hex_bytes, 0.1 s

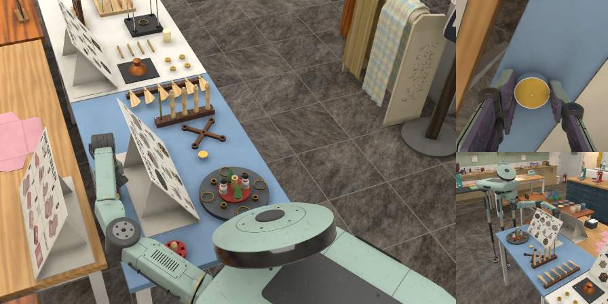R -367 1408 1227, 1 100 0, 64 0 77, 36. Base. Camera 1430, 2 70 72, 100 -2 0

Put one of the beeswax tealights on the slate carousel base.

800800800800800800BFB800800800
